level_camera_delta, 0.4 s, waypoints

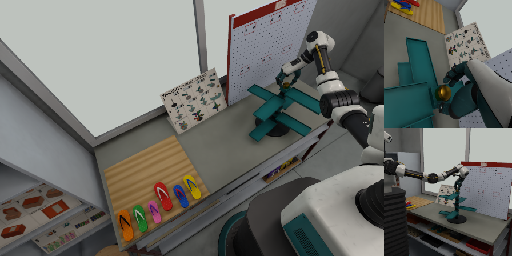R 415 689 771, 0 100 0, -100 0 0, 38, tips 15 20 124, 24 73 126, 6 73 125, -10 41 66, -21 40 59. Base. Camera 1025, -10 79 60, 99 12 0

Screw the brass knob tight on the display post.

R501500499500500500501t500500500i500501500m500500500r500501499l500500499 B500500500
